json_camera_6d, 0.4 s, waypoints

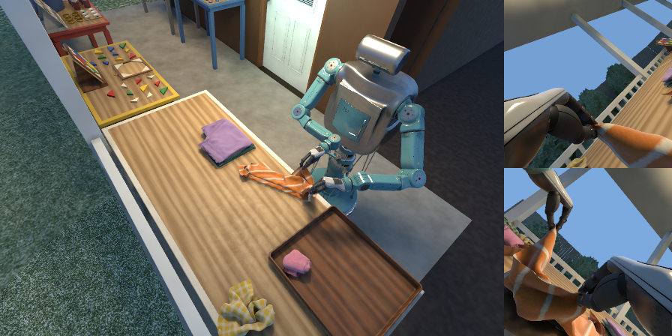R 275 -6 1387, -62 74 27, -56 -18 -81, 0, tips 15 37 125, 22 52 126, 3 51 125. L 278 107 1201, -74 51 45, 66 39 64, 0, tips 12 -38 125, 21 -48 125, 9 -50 127. Base. Camera 1970, 4 -64 -77
{"right": {"position": [0.275, -0.006, 1.387], "rotation": [0.552, 0.653, -0.519, -0.556, -0.176, -0.813], "gripper": 0.000, "thumb": [0.015, 0.037, 0.125], "index": [0.022, 0.052, 0.126], "middle": [0.003, 0.051, 0.125]}, "left": {"position": [0.278, 0.107, 1.201], "rotation": [-0.150, -0.765, 0.627, 0.661, 0.394, 0.638], "gripper": 0.000, "thumb": [0.012, -0.038, 0.125], "index": [0.021, -0.048, 0.125], "middle": [0.009, -0.050, 0.127]}, "base": [0.000, 0.000, 0.000]}

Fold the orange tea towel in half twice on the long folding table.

{"right": {"position": [0.210, -0.080, 1.367], "rotation": [0.618, 0.618, -0.485, -0.522, -0.138, -0.842], "gripper": 0.000, "thumb": [0.018, 0.068, 0.112], "index": [0.019, 0.031, 0.116], "middle": [0.005, 0.042, 0.121]}, "left": {"position": [0.285, 0.085, 1.190], "rotation": [-0.150, -0.764, 0.627, 0.662, 0.394, 0.638], "gripper": 0.000, "thumb": [0.018, -0.068, 0.111], "index": [0.019, -0.032, 0.117], "middle": [0.005, -0.038, 0.120]}, "base": [0.000, 0.000, 0.000]}
